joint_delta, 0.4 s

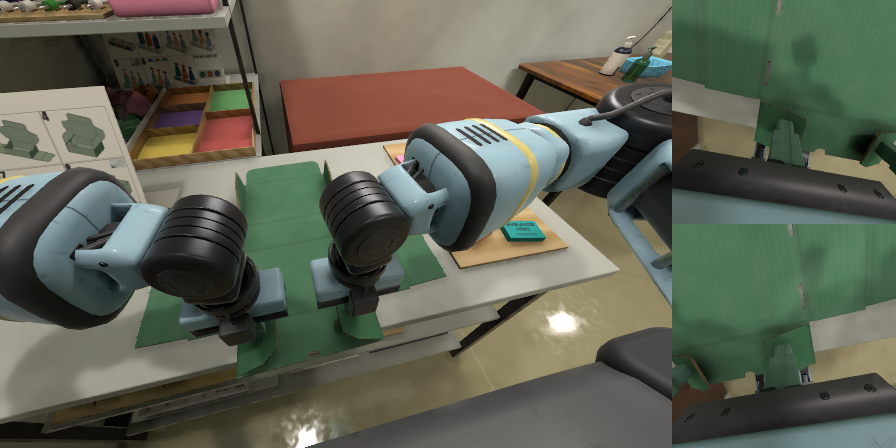R joints 128 28 -97 127 91 -84 97, 371 -78 39, 0 0 -100, 1 -100 0, 0. L joints 125 27 -95 126 90 -86 100, 369 71 38, 0 0 -100, 1 -100 0, 0. Torso joints 323. Base. Head -13 48. Camera 217 -17 422, 65 -15 -75, -22 -98 0

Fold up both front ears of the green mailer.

R500501500500500501499500 L500503501502500501498501 B500500500
